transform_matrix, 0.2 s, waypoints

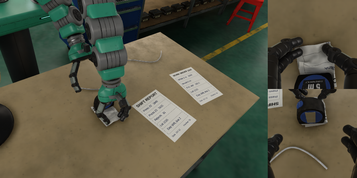R 671 -7 65, 71 -13 -69, -17 -99 1, 108, tips 0 -64 146, 12 62 147, -12 62 147. L 821 -37 19, 22 -3 -97, -35 -94 -5, 33, tips 0 26 145, 12 -25 147, -12 -25 147. Camera 1099 -372 602, -39 60 -70, 74 66 14
right matrix: 0.683 -0.167 0.711 0.671 -0.108 -0.986 -0.128 -0.007 0.722 0.011 -0.692 0.065; gripper: 0.108; thumb: 0.000 -0.064 0.146; index: 0.012 0.062 0.147; middle: -0.012 0.062 0.147
left matrix: 0.910 -0.351 0.221 0.821 -0.353 -0.935 -0.033 -0.037 0.218 -0.048 -0.975 0.019; gripper: 0.033; thumb: 0.000 0.026 0.145; index: 0.012 -0.025 0.147; middle: -0.012 -0.025 0.147

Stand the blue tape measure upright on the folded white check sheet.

right matrix: 0.684 -0.169 0.710 0.665 -0.108 -0.986 -0.130 -0.005 0.721 0.012 -0.692 0.069; gripper: 0.109; thumb: 0.000 -0.064 0.145
left matrix: 0.910 -0.352 0.221 0.821 -0.353 -0.935 -0.035 -0.037 0.219 -0.046 -0.975 0.012; gripper: 0.037; thumb: 0.000 0.029 0.146; middle: -0.012 -0.026 0.148
